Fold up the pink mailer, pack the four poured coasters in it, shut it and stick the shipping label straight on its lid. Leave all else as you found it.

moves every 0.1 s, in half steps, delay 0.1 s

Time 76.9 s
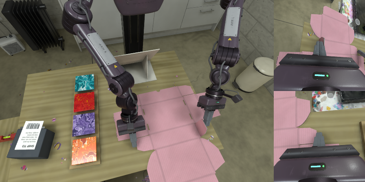C560 R499665275514576437403499477000e446578372 L575652294495574433407473477000e598574408

R498506503 L450518490
L457528490501500496500
L471534495500500503500
L478534499498500506500
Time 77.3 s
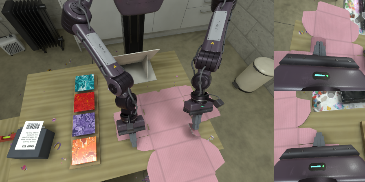C560 R499665275514576437403499477000e446578372 L566656292503575434404483476000e589577404

L489528502498500506500
L494522501
L499524502
L499530504
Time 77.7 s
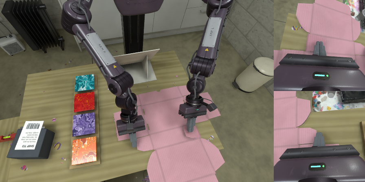C560 R499665275514576437403499477000e446578372 L563663291500575433405479476000e587581403

L500532507
R503506502
R509506502
R513506503502500497500
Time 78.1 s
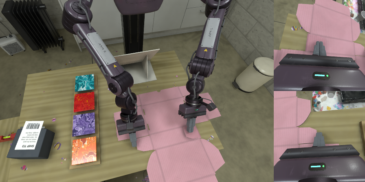C560 R499665276514576437403499477000e447579372 L563663291501573432405479476000e587582403

R513500503505498484500
R512494504507498470500 L498532506
R512488504509498464500
R514484505511498463500
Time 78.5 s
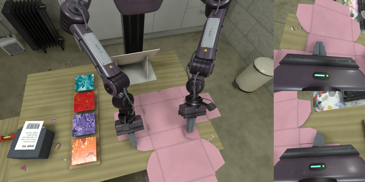C560 R499664276522576439403510477000e443580373 L563663291501573432405479476000e587582403

R515482504511498463500
R516484505511498463500
R519484505508498463500
R522484507508498466500
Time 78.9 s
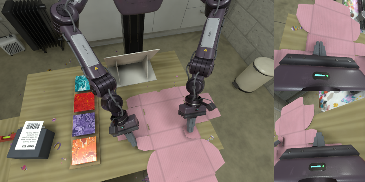C560 R500660276545570444411541479000e432583375 L563663291501573432405479476000e586582403

R528480509506498479500
R536480509502498494500
R544482511499498512500
R550486513494498528500
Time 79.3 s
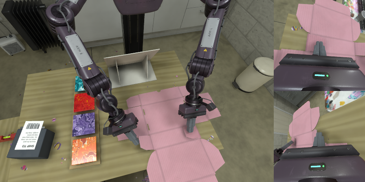C560 R504655277552566445416550480000e431582375 L563663291501573432405479476000e586582403

R561490516493498535500e563464487
R560490510492500537500e577468488
R557494511493500532500e580478493
R555508514493500525500
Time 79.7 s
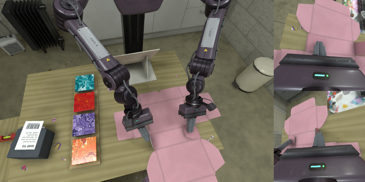C560 R516652280535574442406527477000e446575372 L563663291500573432405478476000e586582403

R550522513496500515500
R542534512
R530538507501500498500
R519536505502500494500
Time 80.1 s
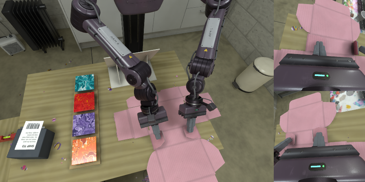C560 R526656282528575440404517477000e456577373 L563663291500573432405478476000e586582403

R510528503
R504520501
R503512500
hold
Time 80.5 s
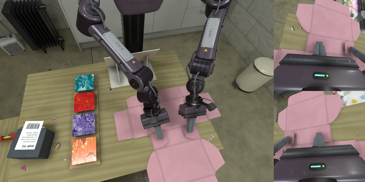C560 R529663283530575441405520477000e458582373 L563663291500573432405479476000e586582403

hold
L507494508e500482500
L512456514508502499500e516460505
R497504500500500500500 L510424530511502498500e527444508
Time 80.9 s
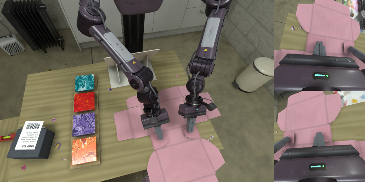C560 R529663282530575441405520477000e458581373 L563661291500575434405479476000e588578403

L505422556518502499500
L524444571524502498500
L550470576527502498500
L566490575526502499500
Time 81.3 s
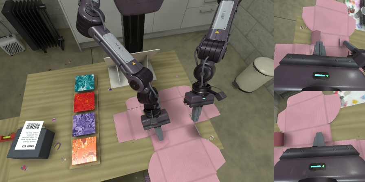C560 R529663282530574441405520477000e458582373 L568647303500584445404484475000e598566408

L571500572526502499500
L574504571527504498500
L574504571527504498500
L574504571526502499500
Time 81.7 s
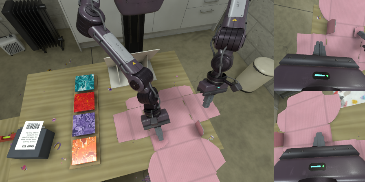C560 R529663282530574440405520477000e458581373 L584647319500593462404490475000e606562415

L571508572524502498500
L569520565524502498500
L562536557526502499500
L545564540527502498500
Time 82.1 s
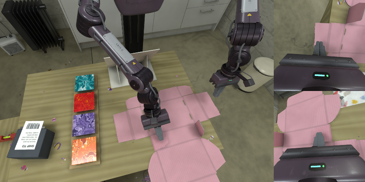C560 R529663282530574440405520477000e458581373 L598650331501597477403495475000e610562418

L526578522522502497500
L507552510514502498500
R495498504
R490466503
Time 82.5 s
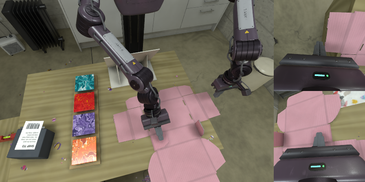C560 R529663282530575441405520477000e457581373 L605664337501600494403500477000e604568413

R482428507502500501500
R473412529511500506500
R459422554520498513500
R432452556523498515500
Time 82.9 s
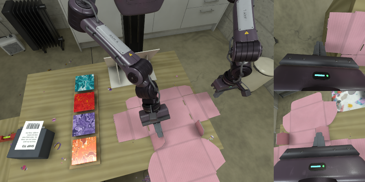C560 R526650285529577443404519478000e451573372 L605663337502600494403500476000e604568413

R402484546526498515500e456464504
R387504537526498515500 L499500502e489498492
R382510533526498515500
R383512534526498515500
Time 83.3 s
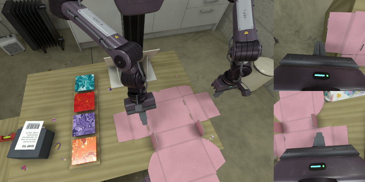C560 R504645296519590461403511479000e437563374 L606663337502600494403500476000e604567413

R385514536525498517500
R389522534523498515500
R397538530525498514500
R424568520526498515500
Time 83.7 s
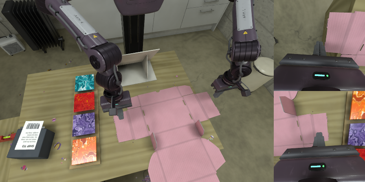C560 R479649303509597479402505479000e429562376 L605663337502600494403500476000e604567413

R454588510523498515500
R484558505513498510500
R496516505
hold
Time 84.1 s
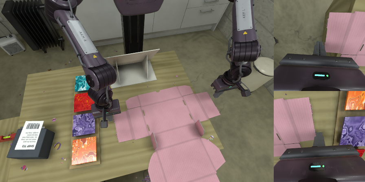C560 R471663305502600493403500477000e437568374 L605664337502600494403500476000e604567412

R496496505500500500500
hold
hold
hold
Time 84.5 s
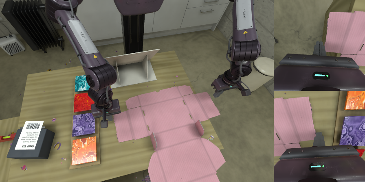C560 R471663305501600493403500477000e437568373 L605663337502600494403500476000e604567413

hold
R498498506 L498498506
R498498506 L500496507
hold
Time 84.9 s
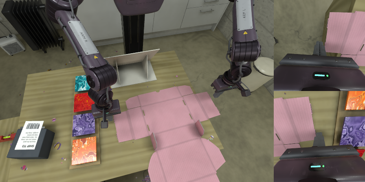C560 R471663305501600493403500477000e437568374 L605663337502600494403500476000e604567413

R499498504
hold
hold
R499506494500496500500 L493508510500496500500
R500514487500494500500 L486518515500494500500
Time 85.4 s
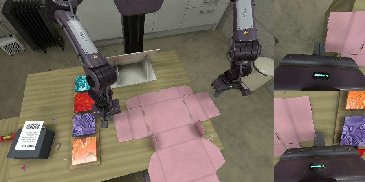C560 R471664305501600493403500476000e438569373 L605664338502600494403500475000e605567413

R500512493 L489518512
R502506501 L495510506
R502504504 L496504505
R504502505 L495504504
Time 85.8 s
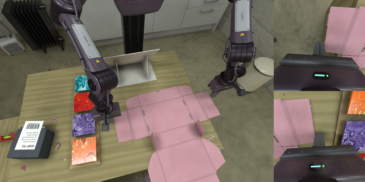C560 R471666303502600493403500475000e440570373 L603667339502600494403500474000e605568413

R505500506 L492502501
R508500506 L490500500
R508500506 L490498500
R510500507 L490498500
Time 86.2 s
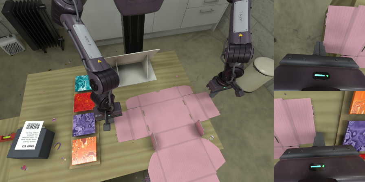C560 R472666304501600493403499475000e441571373 L602668339502600494404501474000e605569413

R510500507
hold
R510492507 L490490500
R510484507 L490482500
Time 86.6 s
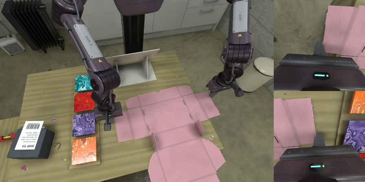C560 R472666304500600493403498475000e441570373 L602667339503600494404501473000e604569413

R511476506 L488474499
R514470508 L486468499
R518466509 L480464497
R524466511 L475462496
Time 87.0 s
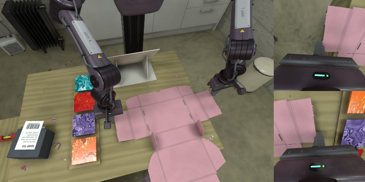C560 R473660304500600493403498475000e440567373 L601661338503600494404501473000e605565413

R532466511 L468462493
R537468513 L463462492
R543476516 L457470490
R540488513 L463484492
